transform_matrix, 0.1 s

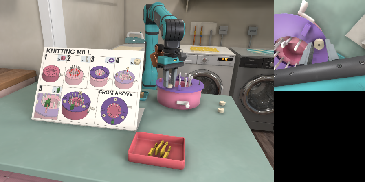R 630 172 114, 0 0 -100, 73 -68 0, 32. Camera 1497 213 399, -92 -20 -35, -21 98 1
matrix: 0.685 0.729 -0.001 0.630 0.729 -0.685 0.004 0.172 0.003 -0.004 -1.000 0.114; gripper: 0.032

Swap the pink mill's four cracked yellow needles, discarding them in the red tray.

matrix: 0.686 0.727 -0.001 0.629 0.727 -0.686 0.004 0.173 0.003 -0.004 -1.000 0.124; gripper: 0.039
